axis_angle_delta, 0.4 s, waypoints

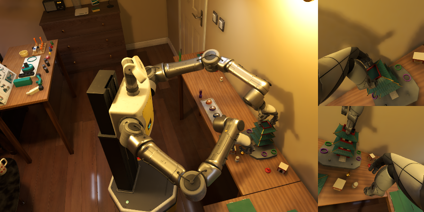R 637 -131 913, 1 6 -100, 100 -8 0, 55, tips 13 15 134, 25 87 136, 7 86 136, -11 44 71. L 778 29 954, 1 0 -100, -93 -37 0, 45, tips 13 -19 134, 26 -80 136, 7 -80 136, -11 -46 61. Base. Camera 424 -972 1995, -17 71 -68, 98 16 -8

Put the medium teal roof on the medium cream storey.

right position: 0.0 0.0 0.0; gripper: 4.5; thumb: 0.0 0.8 -0.1; index: 0.0 -0.5 -0.1; middle: 0.0 -0.5 -0.2; ring: 0.0 0.0 -0.1
left position: 0.0 0.0 -0.1; gripper: 5.3; thumb: -0.1 0.5 0.0; index: 0.0 -0.5 -0.1; middle: 0.0 -0.7 0.0; ring: 0.0 0.1 0.0
base: 0.0 0.0 0.0
